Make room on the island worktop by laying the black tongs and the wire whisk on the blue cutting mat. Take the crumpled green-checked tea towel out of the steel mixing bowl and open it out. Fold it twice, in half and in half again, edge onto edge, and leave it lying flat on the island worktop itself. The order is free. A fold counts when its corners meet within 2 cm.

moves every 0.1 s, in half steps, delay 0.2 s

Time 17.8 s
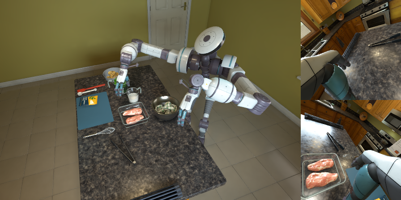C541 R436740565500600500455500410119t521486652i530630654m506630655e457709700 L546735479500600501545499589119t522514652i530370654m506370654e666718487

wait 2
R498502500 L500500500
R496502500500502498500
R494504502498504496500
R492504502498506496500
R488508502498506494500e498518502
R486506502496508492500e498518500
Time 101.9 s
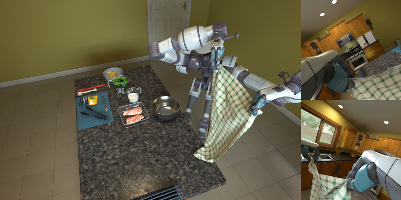C541 R589649497494584445448451430000t519549653i530561654m506560653e503661575 L617662419459590483585544529000t520451654i529437655m504443652e705706496

R510504534502502504500 L514438512478492504500
R508504524 L510458506484494502500
R504502512 L504482500492496500500
L500494498
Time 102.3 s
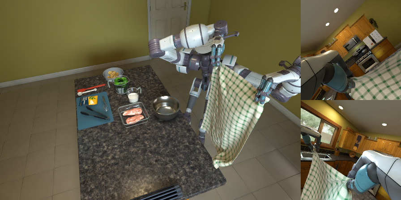C541 R591649504492584446448450431000t519549653i530561654m506560653e504659576 L619650421459586469582550527000t520451654i529437655m504443652e708702498

hold
hold
hold
hold
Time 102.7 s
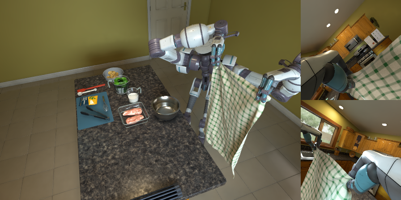C541 R591649504492584446448450430000t519549653i530561654m506560653e504658576 L619649421459585468582550527000t520451654i529437655m504443652e708702498

hold
hold
R500500500
hold
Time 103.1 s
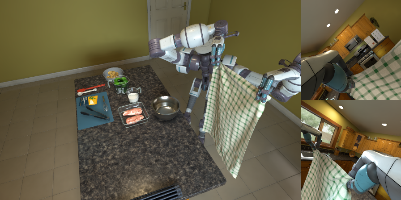C541 R591649504492584446448450430000t519549653i530561654m506560653e504658576 L619649421459585468582550527000t520451654i529437655m504443652e708702498

hold
hold
hold
hold
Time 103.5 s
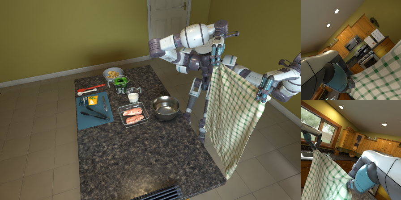C541 R591649504492584446448450430000t519549653i530561654m506560653e504658576 L619649421459585468582550527000t520451654i529437655m504443652e708702498

hold
hold
hold
hold
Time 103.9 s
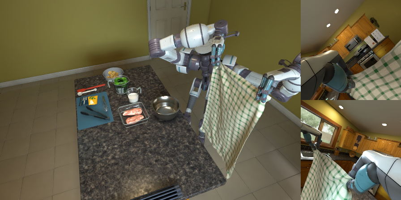C541 R591649504492584446448450430000t519549653i530561654m506560653e504658576 L619649421459585468582550527000t520451654i529437655m504443652e708702498

hold
hold
hold
hold
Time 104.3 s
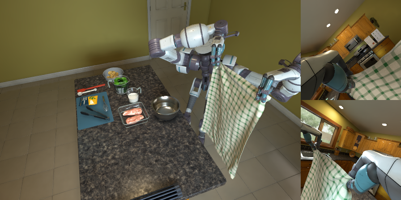C541 R591649504492584446448450430000t519549653i530561654m506560653e504658576 L619649421459585468582550527000t520451654i529437655m504443652e708702498

hold
hold
hold
hold
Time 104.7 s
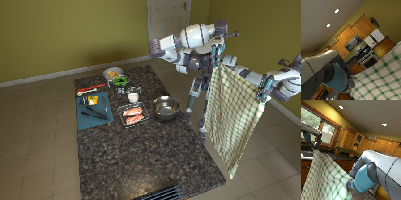C541 R591649504492584446448450430000t519549653i530561654m506560653e504658576 L619649421459585468582550527000t520451654i529437655m504443652e708702498

hold
hold
hold
hold
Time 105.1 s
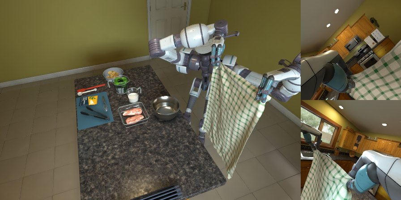C541 R591649504492584446448450430000t519549653i530561654m506560653e504658576 L619649421459585468582550527000t520451654i529437655m504443652e708702498

hold
hold
hold
hold
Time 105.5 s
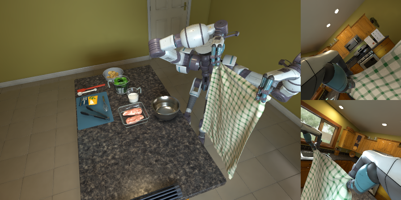C541 R591649504492584446448450430000t519549653i530561654m506560653e504658576 L619649421459585468582550527000t520451654i529437655m504443652e708702498

hold
hold
hold
hold
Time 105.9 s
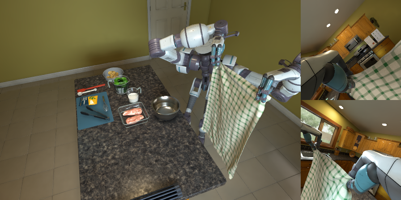C541 R591649504492584446448450430000t519549653i530561654m506560653e504658576 L619649421459585468582550527000t520451654i529437655m504443652e708702498

hold
R492516500 L490516500
R482534502 L478534498498498502500
R468556500500502500500e462514520 L464556496498496502500
R458572500e452508536 L454570494498496502500
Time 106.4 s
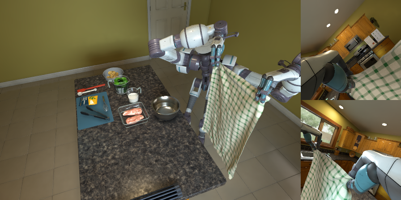C541 R589654504492584446448450430000t519549653i530561654m506560653e502661576 L616654421459585466582551528000t520451654i529437655m504443652e709704498

R454578502502502500500e450522528 L448578496500496504500
R454576502e452540514 L448578496498496504500
R452574498504502500500e454546510 L446576494498496504500
R448574496504504500500e454546512 L440574492498496504500
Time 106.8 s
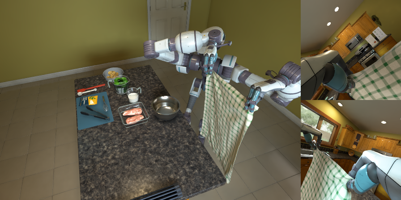C541 R580668504491584447447451431000t519549653i530561654m506560653e492665582 L607668420458584465580552530000t520451654i529437655m504443652e712714498

R444568496504506500500e458542514 L436570490498496504500
R442562494506508500500e460522528 L432564490498496506500
R438556492506508500500e462506542 L428560490498494506500
R436556492506508500500e462512540 L426556490496494506500
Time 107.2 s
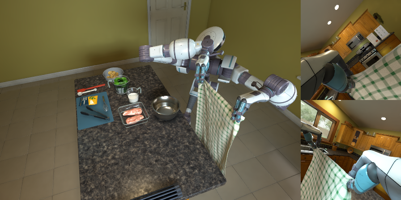C541 R569683503489585449444452432000t519549653i530562654m506560653e483673585 L594682418457582463577555532000t521451654i529437655m504444652e710721497

R432556490506508498500e462530530 L424554488496494506500
R430556488508510498500e462538524 L424556486496494506500
R428558486508510500500e464540522 L422556486498494504500
R432554488506508500500e466538524 L424556486498492504500
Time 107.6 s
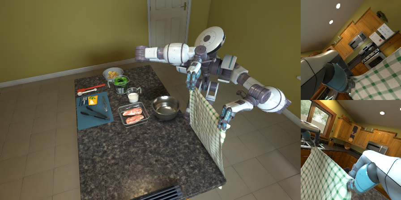C541 R555695501487588454440456433000t519549653i530562654m506560653e475679592 L578694416455580459573559534000t521451654i529437655m505444652e704727494

R432554488506508500500e466538526 L424552486496492506500
R430556490506510500500e466540526 L424554488496494506500
R430558488506510500500e472536524 L424556488496494506500
R432556486504510500500e474534524 L424554486496492506500
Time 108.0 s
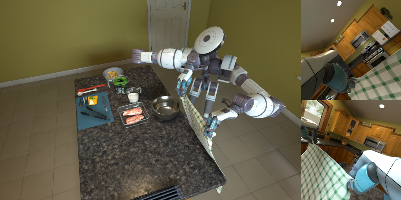C541 R540706499485590459435459435000t519550653i530562654m506560653e468687597 L562706413455578456570561537000t521451654i529437655m505444652e695732491

R434556488506508500500e476534524 L426558486496492506500
R436556490506508500500e476534524 L426556488496494506500
R434556490506510500500e478534522 L428558488496494504500
R434556488506510500500e480534520 L428556488496494504500
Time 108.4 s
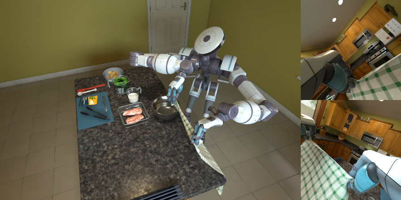C541 R526718497483592464431462438000t519550653i530562655m506560653e462694603 L546717410454575453566565539000t521451654i529437655m505444652e684739489

R438554488506510500500e484530516 L430556488
R442554488506510500500e484528516 L434552488498498502500
R442552490506510500500e488524514 L436554488498498502500
R442554490506510500500e488524514 L436556490498498502500
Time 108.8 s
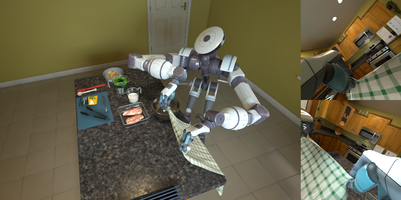C541 R511732494481593470426466442000t519550653i530562655m506560652e459701606 L530730407454574451564566539000t521451654i529437655m505444652e671745488

R442552488506510500500 L436554490
R440556488506510500500 L438556488
R442558490506510500500 L436556488498498502500
R444554490506510500500e494520506 L436558490
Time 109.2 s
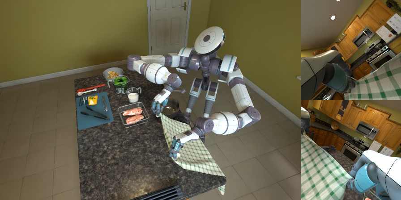C541 R498743492479595476422469446000t520550653i530562655m506560652e457706608 L517742405454573450563567540000t521451654i529437655m505444652e659751489

R444556490506510500500 L438558490
R442556488506510500500 L440554488
R442556488506510500500 L438556488498498500500e434518514
R442556490506510500500 L436558490e432520518
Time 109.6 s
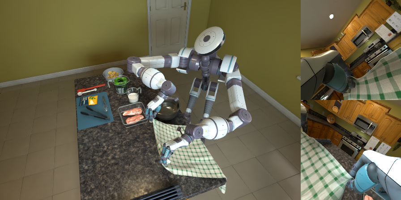C541 R486755490478596482418472450000t520550653i530562655m506560652e456711609 L504754403453573449562568540000t521451654i529437655m505444652e646757491

R444552490506510500500 L438556490498498502500e432520520
R448552492504508500500 L442554490e434518520
R454546492502506502500e496532504 L448548492e438514520
R458544494502504502500 L456542494e444512520
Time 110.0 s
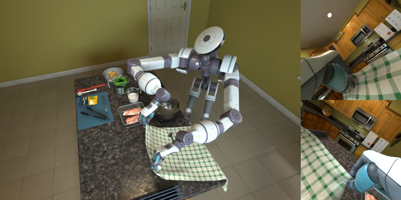C541 R476765488478597487415474454000t520550653i530562655m506560652e455716609 L492764401453572449562568540000t521451654i529437655m505444652e632760495

R462538494 L460538494e448504518
R464538496 L460540494500498500500e446502520
R464538496 L460540494e446500522
R464538494 L462538496e446498520
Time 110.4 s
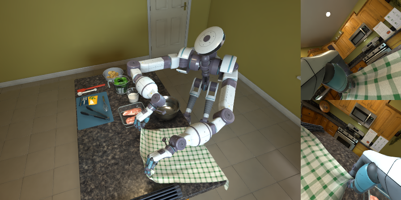C541 R468773487477597489414474455000t520550653i530562655m506560652e454721610 L483773399453572449561568540000t521451654i529437655m505444652e620760499

R466534494 L466536494e450494520
R474528496 L472530496e456494518
R486514498 L484518498
R496504500
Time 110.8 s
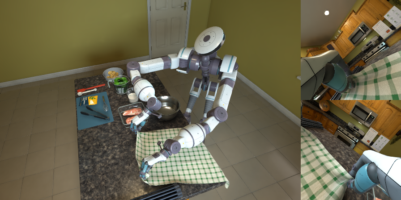C541 R460781486477597488414474455000t520550653i530562655m506560652e454724612 L476781398454572449561568540000t521451654i529437655m505444652e610759503

hold
hold
hold
hold
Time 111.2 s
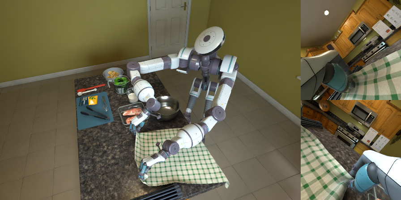C541 R460781486477596488414474455000t520550653i530562655m506560652e454725612 L475781399454572448561568540000t521451654i529437655m505444652e609759503

hold
hold
hold
hold
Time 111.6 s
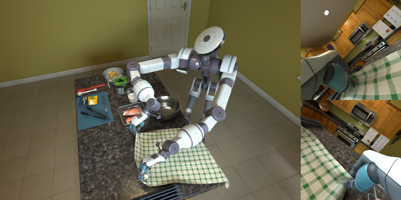C541 R460781486477596488414474455000t520550653i530562655m506560652e454725612 L475781398454572448561568540000t521451654i529437655m505444652e609759503

hold
hold
hold
hold
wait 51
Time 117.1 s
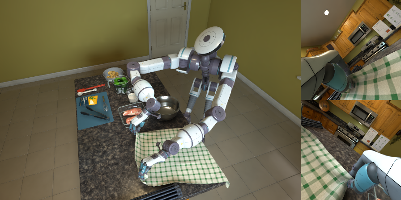C541 R460781486477596488414474455000t520550653i530562655m506560652e454725612 L475781398454572448561568540000t521451654i529437655m505444652e609759503

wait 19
Rt506536483i498476489
Rt505527488i499482492m500497498 Lt504471487i499520491m502502498
Rt503504496i500503499m499512501 Lt502494496i500497500m501486502
Rt501485500i499521500m499522502 Lt500515499i500482500m500475503
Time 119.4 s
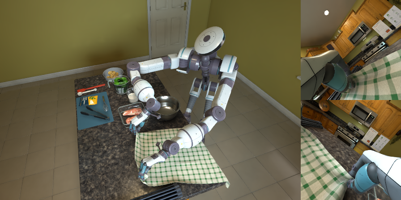C541 R460781486477597488414474455000t520549653i530562655m506560652e454725612 L475781398454572448561568540000t521451654i531436655m505442652e609759503

Rt502480501i500522501 Lt500521500i499479500m500473502
Rt501479502i500521499m500516501 Lt500522501i500478499m501481500
Rt500490501i500509500 Lt500510501i500491499m501492500
Rt500498500i500502499m500504500 Lt500502500i500498499
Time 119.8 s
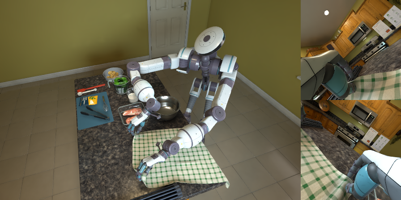C541 R460781486477596488414474455031t522532653i530584655m505582654e454725612 L475781398454572448561568540033t521469653i530415655m506415654e609759503

Ri500499500 Lt500499500i500502500
Ri500499500 Lm500501500
R498500500 L498500500
R486500502 L488498498
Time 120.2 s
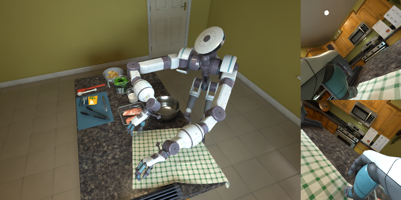C541 R460781486477596488414474455036t522530653i530586654m505586654e454725612 L475781398454572448561568540037t521471653i530414655m506413654e609759503

R468498502 L474496496t500501500i500498500m500498500
R452494502 L464488496t500505500i500495500m500495500
R444488502t500499500i500501500m500502500 L462478498t500508500i500492500m500492500
R458464500t500495500i500505500m500505500e494484516 L478460498t500510500i500490500m500490500e470446506
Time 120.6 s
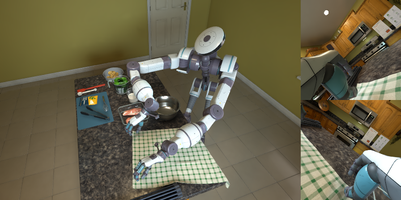C541 R453780486477597488414474455036t522530653i530586654m505586654e453725614 L470780398453572448561568540043t521474653i530410655m506410654e602754506

R482436496t500492500i500508500m500508500e498470508 L494442498e500456490
R508410492t500490500i500510500m500510500e502462498 L516426498e536468472
R526404494t500492500e506462490 L528426502502502498500e556474464
R550418494500504498500i500504500e510466478 L546430500504506494500
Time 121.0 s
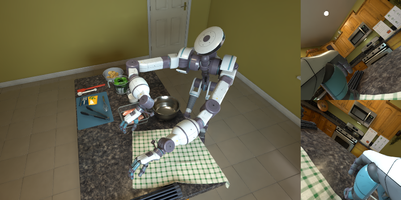C541 R450766485477597488414474455055t521521653i530596655m505596654e453720616 L470768397454572448561568540059t521482653i530402655m506402654e601745504

R578446498502510492500t500498500e516474462 L558444502508510488500
R596472500504514492500e520482452 L574466498512514484500e584460460
R602488502504514492500e522486448 L582482500514518480500e578474468
R604500504504512492500e524494446 L588496502516520478500e572492474
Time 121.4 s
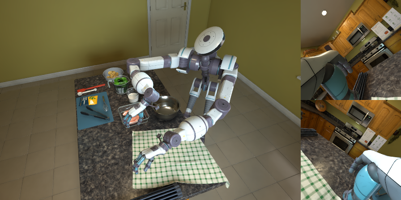C541 R464756486480597489411477460060t521518653i530598655m505598654e455714609 L480758397457577454568562539060t521482653i530402655m506402654e616737496

R606502504504512492500e528494442 L590498502516520478500
R606502504504514492500e532494438 L592504500516520478500
R608502504504514490500e536488436 L592504500516520478500
R610502504504514490500 L592506500516520478500
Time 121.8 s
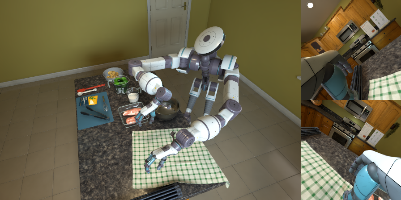C541 R486756486485599492407483468060t521518653i530598655m505598654e460713598 L499758398464587467581546535060t521482653i530402655m506402654e630734491

R608504506504514490500e548430442 L590506500516520476500e520496492
R608502504504514490500e558392448 L590504496516520476500e520478496
R608496506504514492500e566390448 L590506500516520476500
R610500508506512490500e572406448 L594504498516518478500
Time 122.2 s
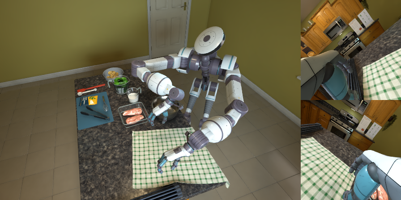C541 R508757487491599495403490478060t521518653i530598655m505598654e470701587 L518760398476595480592529527060t521482653i530402655m506402654e637732489

R606498506504512490500e578404454 L588506500516518476500
R600506506504514490500e576422456 L584514498516518476500
R594516508504516490500e564462454 L578518498516518478500
R574532510504512492500e540500460 L566526498512514482500
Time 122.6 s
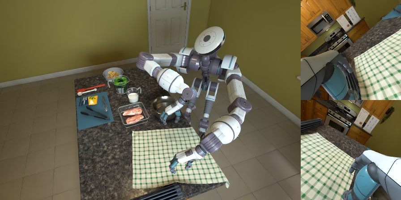C541 R531757489496600498401496487060t521518653i530598655m505598654e485682577 L537761398489599492598512516060t521482653i530402655m506402654e639727488

R550552514e518524470 L552540500510512484500
R524564516e504532480 L534548500
R506570518e494536488 L516554502504502494500
R498562516500500498500e490528496 L510552500
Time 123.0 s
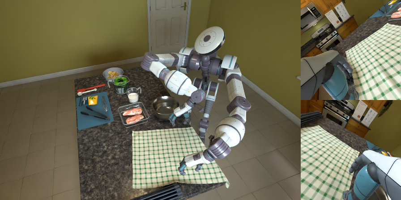C541 R543769492499600500400499492060t521518653i530598655m505598654e491685570 L549770399499600499600501508060t521482653i530402655m506402654e638727488

R496548512 L502540500
R496528508 L500526500
R498510502
hold
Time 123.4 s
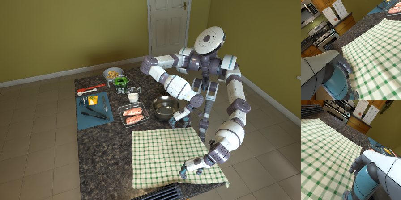C541 R542777494500600499400500492060t521518653i530598655m505598654e489690569 L550777399500600500600500508060t521482653i530402655m506402654e639731488

hold
hold
R486504498 L486506502
R468512496502500500500 L468514506
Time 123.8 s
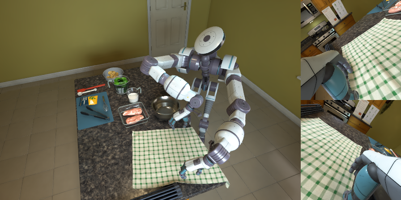C541 R542777494500600499400500492060t521518653i530598655m505598654e489690569 L550777399500600500600500508060t521482653i530402655m506402654e639731488

R460522494 L460526508
R464530496 L466534506
R480534498 L482538502
R494532498 L494536500
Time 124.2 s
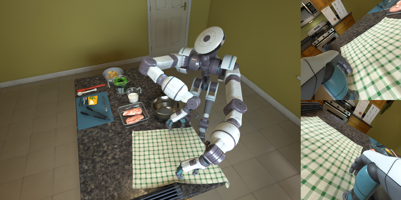C541 R535782493500600501400500492060t521518653i530598655m505598654e486693571 L543783400500600500600500508060t521482653i530402655m506402654e632733490

R502524500 L500526500
R500514500 L500516500
R500508500 L500508500
R500506500 L500506500
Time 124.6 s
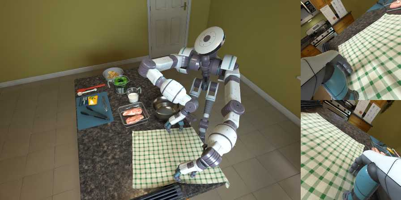C541 R534786493500600500400500492060t521518653i530598655m505598654e485696571 L542788400500600500600500508060t521482653i530402655m506402654e631736490

R500506500 L502506500
R500508500 L500508500
R500508500 L500510500
R500510500t500501500 L498510500t500498500i500501500
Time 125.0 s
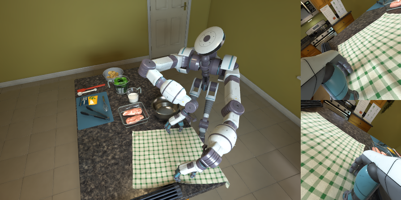C541 R534787493500600500400500492060t521518653i530598654m505598654e485697570 L543789400500600500600500508060t521482653i530402655m506402654e631737490

R500508500t500505500i500496500m500496500 Lt500494500i500504500m500504500
Ri500495500 L500504498i500505500m500505500
Rt500505500m500496500 Lt500495500i500505500m500505500
Rt500505500i500495500m500496501 L502506498t500496500i500505500m500505500
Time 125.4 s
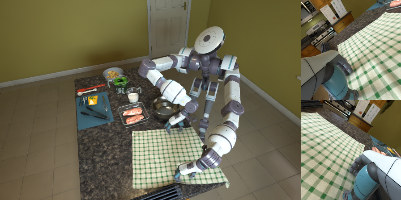C541 R534787493500600500400500492055t521520653i530596655m505595654e485697570 L542790400500600500600500508051t521477653i530405655m506406654e631737491

Ri500495500m500496501 Li500505500m500505500
Rt500504500i500495500m500496500 L500508498t500496500i500505500m500505500
Rt500504500i500495500m500495500 Lt500496500i500505500m500505500
R500508500t500504500i500495500m500495500 L500510498t500496500i500505500m500505500
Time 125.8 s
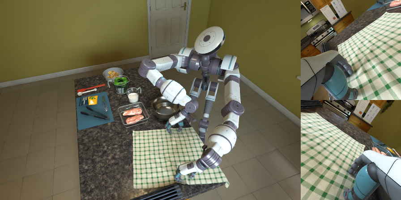C541 R534787493500600500400500492047t521524653i530592655m505591654e485697570 L543790400500600500600500508044t522475653i530410655m506411654e631737491

Rt500505500i500495500m500495500 Lt500495500i500505500m500505500
Rt500505500i500495500m500495500 Lt500495500i500505500m500505500
Rt500505500i500495500m500495500 Lt500494500i500505500m500505500
Rt500505500i500495500m500495500 Lt500494500i500505500m500505500
